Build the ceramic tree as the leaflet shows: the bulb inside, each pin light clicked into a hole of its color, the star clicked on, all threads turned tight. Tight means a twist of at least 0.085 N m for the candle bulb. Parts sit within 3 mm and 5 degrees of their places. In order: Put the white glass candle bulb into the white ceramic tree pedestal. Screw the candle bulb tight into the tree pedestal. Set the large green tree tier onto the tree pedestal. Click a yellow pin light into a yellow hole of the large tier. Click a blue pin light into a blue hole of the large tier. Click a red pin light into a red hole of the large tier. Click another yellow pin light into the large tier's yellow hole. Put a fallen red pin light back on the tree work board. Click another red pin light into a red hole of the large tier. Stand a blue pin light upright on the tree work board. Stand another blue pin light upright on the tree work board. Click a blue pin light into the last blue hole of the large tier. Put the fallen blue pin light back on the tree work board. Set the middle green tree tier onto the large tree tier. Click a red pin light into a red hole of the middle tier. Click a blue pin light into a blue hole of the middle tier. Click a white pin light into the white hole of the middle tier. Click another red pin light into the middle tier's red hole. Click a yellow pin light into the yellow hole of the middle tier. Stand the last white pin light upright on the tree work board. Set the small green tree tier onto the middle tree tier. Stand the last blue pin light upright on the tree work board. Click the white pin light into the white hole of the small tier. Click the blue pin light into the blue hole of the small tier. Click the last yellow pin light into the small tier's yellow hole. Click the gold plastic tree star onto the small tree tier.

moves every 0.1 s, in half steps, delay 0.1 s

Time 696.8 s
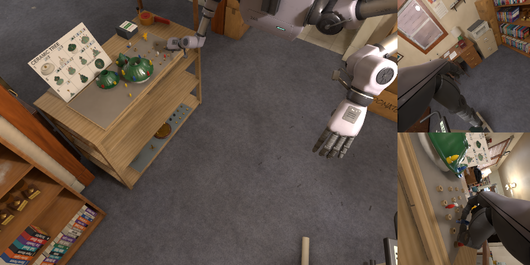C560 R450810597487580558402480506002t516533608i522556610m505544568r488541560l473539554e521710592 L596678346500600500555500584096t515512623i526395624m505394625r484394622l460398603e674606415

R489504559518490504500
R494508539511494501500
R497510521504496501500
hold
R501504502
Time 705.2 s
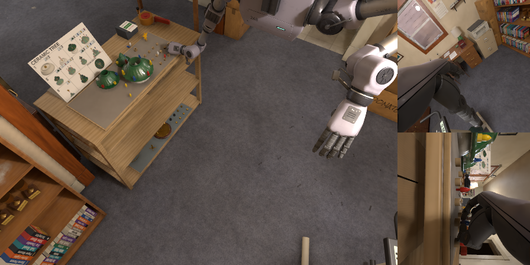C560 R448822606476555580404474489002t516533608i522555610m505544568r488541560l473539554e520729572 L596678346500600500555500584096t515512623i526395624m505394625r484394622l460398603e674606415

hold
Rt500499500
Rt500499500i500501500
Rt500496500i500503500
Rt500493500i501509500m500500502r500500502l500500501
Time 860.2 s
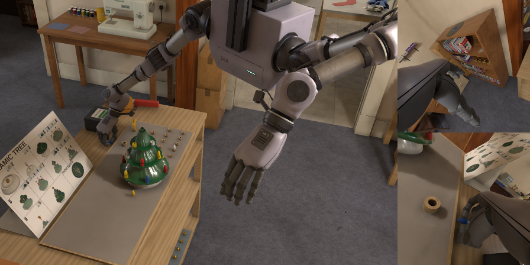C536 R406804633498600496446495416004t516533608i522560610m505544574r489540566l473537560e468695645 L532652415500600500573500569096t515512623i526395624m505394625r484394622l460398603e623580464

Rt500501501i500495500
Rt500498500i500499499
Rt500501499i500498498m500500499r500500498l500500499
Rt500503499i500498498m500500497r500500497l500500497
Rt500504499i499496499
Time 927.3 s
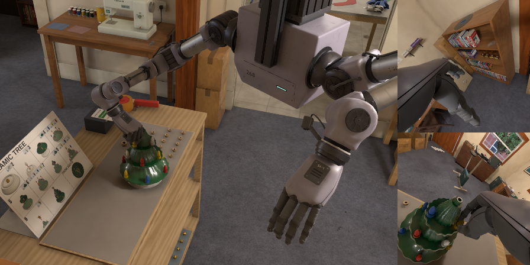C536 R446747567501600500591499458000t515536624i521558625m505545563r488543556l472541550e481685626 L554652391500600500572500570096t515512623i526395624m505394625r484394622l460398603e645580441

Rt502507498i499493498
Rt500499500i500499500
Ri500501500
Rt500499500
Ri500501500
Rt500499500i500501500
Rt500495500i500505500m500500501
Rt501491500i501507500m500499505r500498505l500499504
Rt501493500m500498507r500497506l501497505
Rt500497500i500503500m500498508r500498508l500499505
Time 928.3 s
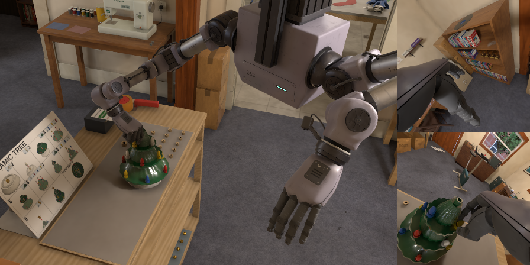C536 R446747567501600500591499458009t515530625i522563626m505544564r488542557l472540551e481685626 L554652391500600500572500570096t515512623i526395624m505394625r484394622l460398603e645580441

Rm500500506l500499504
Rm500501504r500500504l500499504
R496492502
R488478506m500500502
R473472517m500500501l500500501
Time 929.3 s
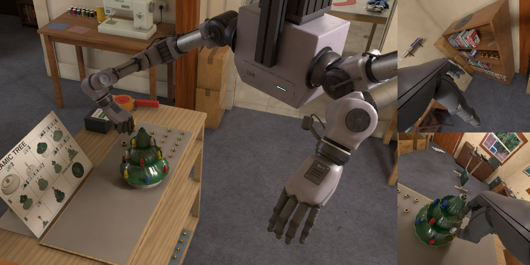C536 R434742577501600500591499458013t515527625i522566626m505544574r489540566l473538560e475678628 L554652391500600500572500570096t515512623i526395624m505394625r484394622l460398603e645580441

R480524609
R524530609
R560534594
R583540579
R590550560
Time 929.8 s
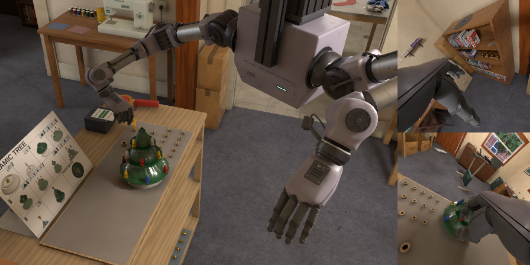C536 R436750605501600500591499458013t515527625i522566626m505544574r489540566l473538560e475659640 L554652391500600500572500570096t515512623i526395624m505394625r484394622l460398603e645580441

R584558545
R561562528
R535566515
R514554505
R504528498
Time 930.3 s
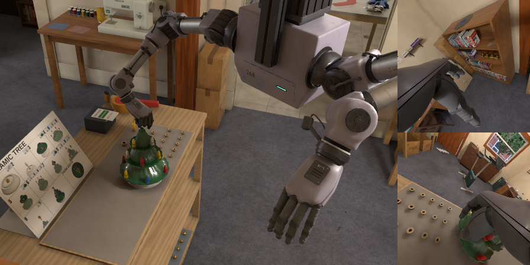C536 R451763614501600500591499458013t515527625i522566626m505544574r489540566l473538560e480661644 L554652391500600500572500570096t515512623i526395624m505394625r484394622l460398603e645580441

hold
hold
R500500500
B497498502
B490492508
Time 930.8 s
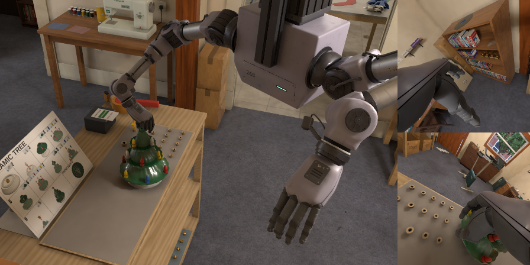C536 R452767613501600500591499458013t515527625i522566626m505544574r489540566l473538560e483667643 L555651391500600500572500570096t515512623i526395624m505394625r484394622l460398603e645580442

B480483517
B470473527
B462465534
B456459540
B454457541
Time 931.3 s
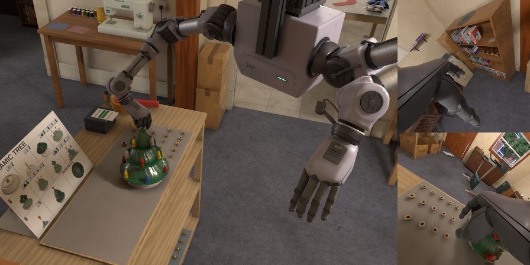C536 R447767621501600500594499466013t515527625i522566626m505544574r489540566l473538560e478667652 L569652408500600500566500575096t515512623i526395624m505394625r484394622l460398603e653580462

B453456542
B456459540
B460463537
B468470530
B476478522
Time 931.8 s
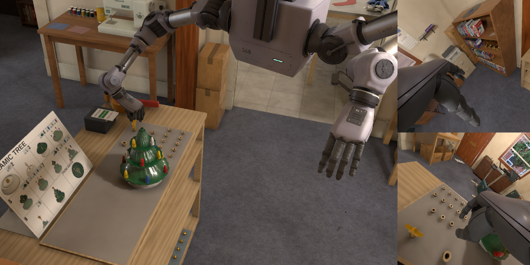C536 R438767634501600500598499481013t515527625i522566626m505544574r489540566l473538560e461667670 L590652442500600500553500585096t515512623i526395624m505394625r484394622l460398603e666580512

B486488512
hold
hold
hold
hold
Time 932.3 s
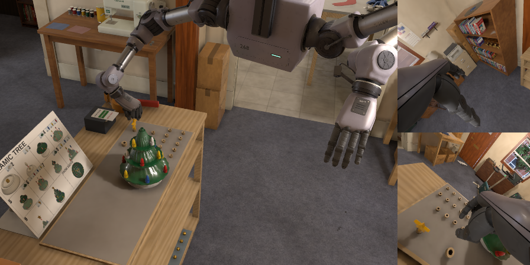C536 R436767635501600500598499483013t515527625i522566626m505544574r489540566l473538560e459667672 L593651447500600500552500586096t515512623i526395624m505394625r484394622l460398603e667580519

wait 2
Rt500496500i500505501m500500503
Rt500485502i502517503m500503520
Rt500472501i503530501m500525542
Rt500467499i503531498m500549546
Rt501474497i502522496m500558531
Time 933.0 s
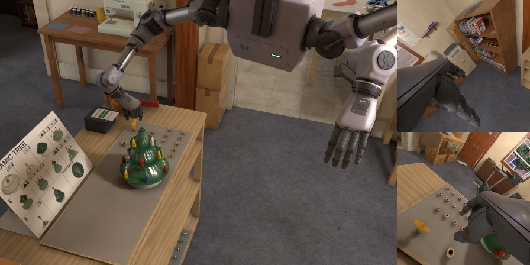C536 R436767636501600500599499483037t515513626i524583629m505547595r489540566l473538560e459667672 L593652447500600500552500586096t515512623i526395624m505394625r484394622l460398603e667580519

Ri501511497m500537510
Rm500520500
hold
R500500502t500504501i500499500m500499499
R497508516500502500500t500507501i500495501m500493500
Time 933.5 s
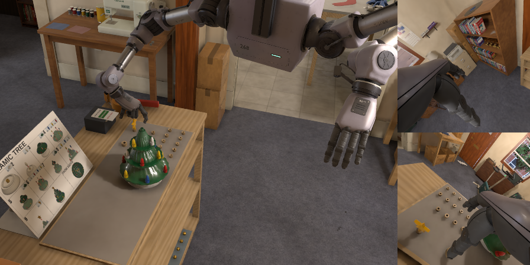C536 R436767636501600500599499483096t515488623i526605624m505605625r489540566l473538560e459667672 L593652447500600500552500586096t515512623i526395624m505394625r484394622l460398603e667580519

R495518534500504500500t499510501i499492501m500489500
R494528550500506500500t499511500i499490500m500489500
R492532558500508502500t500511500i499490500m500489500
R492530560500510502500t500511500i499490500m500489500
R492528560500508502500t500511500i499490500m500489500
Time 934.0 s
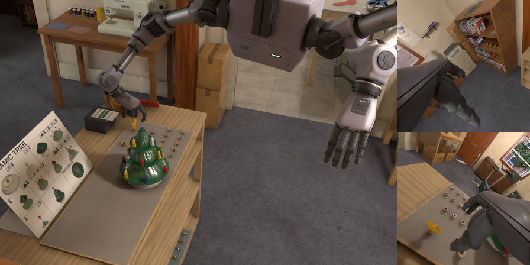C536 R435772645501600500598499479075t515502624i525593625m505591625r489540566l473538560e461669673 L593652447500600500552500586096t515512623i526395624m505394625r484394622l460398603e667580519

R494524546500506502500t500511500i499489500m500489500
R495522532t500512500i499489500m500489500
R497516516502502500500t500510500i499489500m500489500
Rt500509500i499490500m500495500
Rt500502500i500495500m500496500
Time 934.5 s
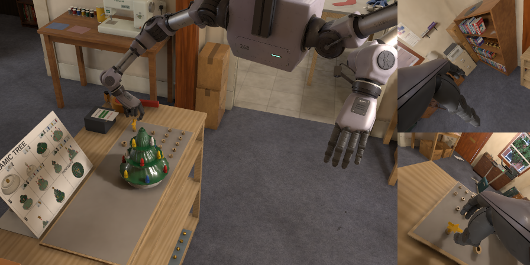C536 R433778655500600500597500474042t515518624i523577626m505574625r489540566l473538560e464674672 L593652447500600500552500586096t515512623i526395624m505394625r484394622l460398603e667580519

Rt500502500i500496500
Rm500498500
Rt500506499i500496499m500496499r500500499l500500498
R498498500t500501500i500499500m500499500r500500501l500499500
Rt500501500l500500501
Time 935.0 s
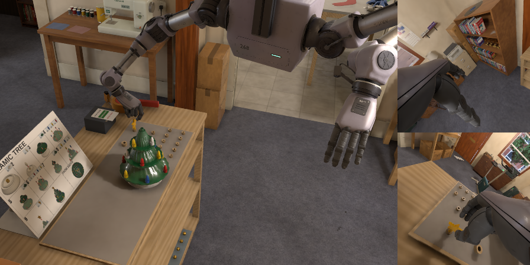C536 R433778655500600501597500474028t515525624i522568625m505568625r489540565l473537558e464674672 L593652447500600500552500586096t515512623i526395624m505394625r484394622l460398603e667580519

R498500498r500500501l500500501
Ri500501500m500501500
hold
hold
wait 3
R502512504
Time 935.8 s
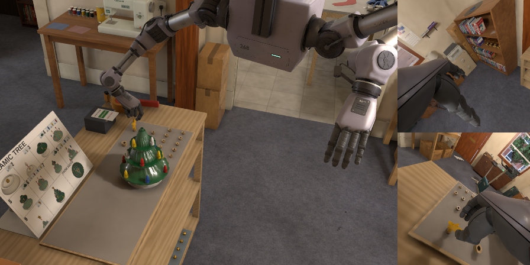C536 R433778655500600501596500474031t515524624i523570625m505570625r489540566l473537560e464675672 L593652447500600500552500586096t515512623i526395624m505394625r484394622l460398603e667580519

R502526506
R504534502
R502530498
R500524500
R498520502
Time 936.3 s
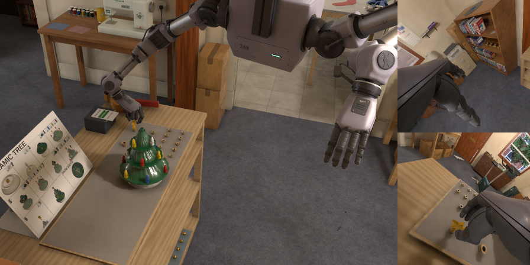C536 R433784656500600500596500474031t515524624i523570625m505570625r489540566l473537560e467683667 L593652447500600500552500586096t515512623i526395624m505394625r484394622l460398603e667580519

R500512502
R500504500
hold
hold
Rt500501500i500498500m500499500
Rt500504500i500495500m500496500
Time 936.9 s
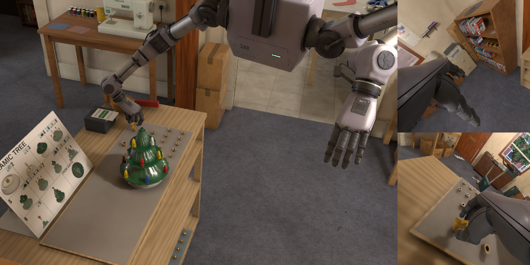C536 R433786656500600500597500474031t515524624i523570625m505570625r489540566l473537560e467685665 L593652447500600500552500586096t515512623i526395624m505394625r484394622l460398603e667580519

hold
Rt500504500i500495500m500496500
Rt500504500i500495500m500495500
Rt500504500i500495500
Ri499495500m500495500
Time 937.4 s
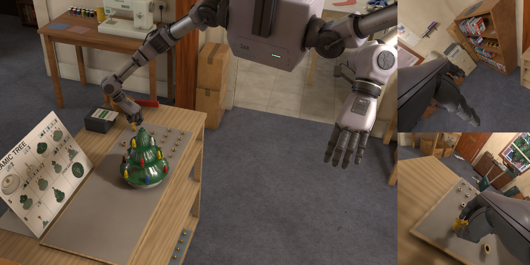C536 R433786656500600501596500474019t515530624i522563625m505563625r489540566l473537560e467685666 L593652447500600500552500586096t515512623i526395624m505394625r484394622l460398603e667580519

Rt500504500i499495500m500495500
Rt500504500i499495500m500495500
Rt500504500i499494500m500495500
Rt500504500i499494500m500495500
Rt499500500i499494499m500495500
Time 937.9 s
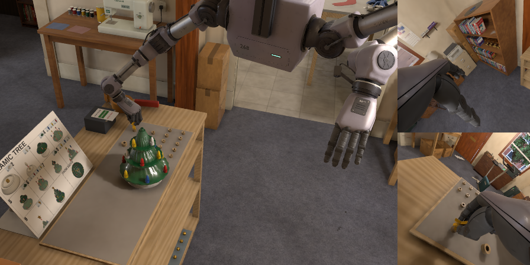C536 R433786656500600501596500474007t515535624i521556626m505556625r489540566l473537560e467685666 L593652447500600500552500586096t515512623i526395624m505394625r484394622l460398603e667580519

R500498500t500503499i500497499m500499499
R500492500t501512496i500495497m500497497r500500498l500500498
R500484500t503521493i499493497m500494496r500500497
R498476498t503521492i499490496m500492496l500500497
R498472498i499489496r500500497
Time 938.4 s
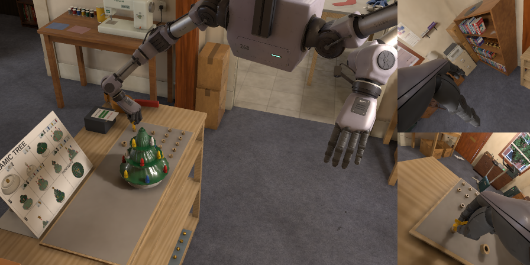C536 R433785656500600501596500474004t515536624i521554625m505555625r489540565l473537558e467683667 L593652447500600500552500586096t515512623i526395624m505394625r484394622l460398603e667580519

R500480498t502518493i499487495m500491496r500500497l500500498
Rl500500498
R500500500498502500500r500500497l500500498
hold
Rr500501497l500501498
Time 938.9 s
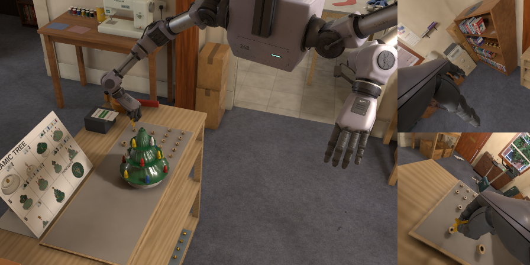C536 R433781655500600500596500473003t515537624i521554626m505555625r489540561l473537555e465678670 L593652447500600500552500586096t515512623i526395624m505394625r484394622l460398603e667580519

R500498498
R495484482
R491468464r500501498l500501498
R490454444
R495446430500500498500
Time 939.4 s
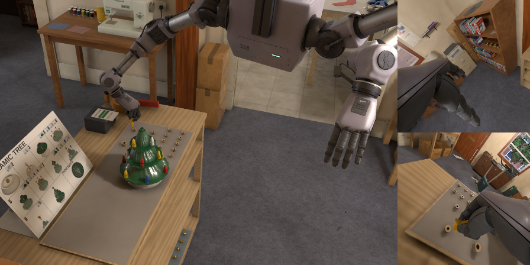C536 R432777651500600500596500473003t515537624i521554626m505555625r488542557l473539552e463673672 L593652447500600500552500586096t515512623i526395624m505394625r484394622l460398603e667580519

R497438416
R500432406500498498500r500501499l500501499
R504426400500498498500
R512424400500500496500
R516422399
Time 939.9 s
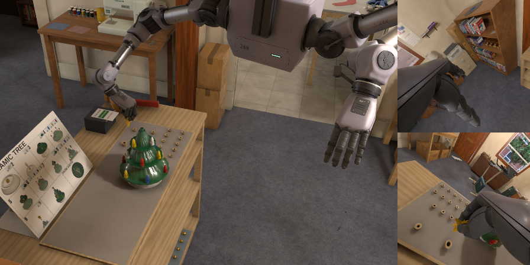C536 R432759627501600501597499474003t515537624i521554626m505555625r488543555l472540551e454660670 L593652447500600500552500586096t515512623i526395624m505394625r484394622l460398603e667580519

R520428403
R526428401498500498500
R532426401500500496500
R538424399
R544426404
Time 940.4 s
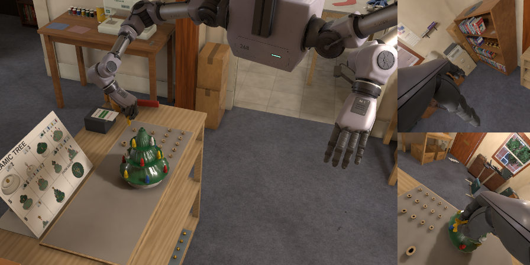C536 R439740601503600502597498474003t515537624i521554626m505555625r488543555l472540550e450658665 L593652447500600500552500586096t515512623i526395624m505394625r484394622l460398603e667580519

R546430412498500498500
R543434418
R541444430500500498500
R538454439
R534472455500500498500
